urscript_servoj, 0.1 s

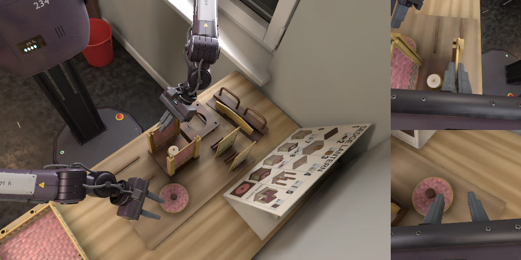R joints 68 33 -92 87 -26 -22 -93, 623 -7 84, 56 43 -70, 61 -79 0, 39. L joints 98 67 -115 112 -41 26 -130, 439 150 164, 0 -67 -74, -100 0 0, 3. Torso joints 742. Base. Camera 786 -74 943, -31 34 -89, 64 76 7
servoj([1.1815, 0.5697, -1.6124, 1.5120, -0.4501, -0.3926, -1.6298]) # right
rq_move(164) # right
servoj([1.7112, 1.1718, -2.0111, 1.9511, -0.7211, 0.4586, -2.2767]) # left
rq_move(249) # left
set_torso([0.742])
set_base([0.000, 0.000, 0.0000])

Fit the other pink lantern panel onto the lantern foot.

servoj([1.7000, 1.1665, -2.0137, 1.9455, -0.7126, 0.4555, -2.2811]) # left
rq_move(214) # left
